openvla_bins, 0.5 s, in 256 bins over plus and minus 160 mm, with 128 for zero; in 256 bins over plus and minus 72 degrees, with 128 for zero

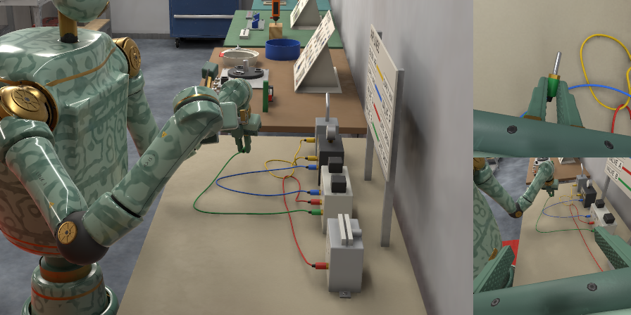R -45 -67 1406, 10 3 99, 99 -11 -9, 110. L 23 -29 2157, 11 73 67, 95 13 -30, 14. Base. Camera 851, 0 -93 -37

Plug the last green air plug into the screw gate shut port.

128 128 128 128 128 128 255 140 162 40 128 156 139 0 128 128 128
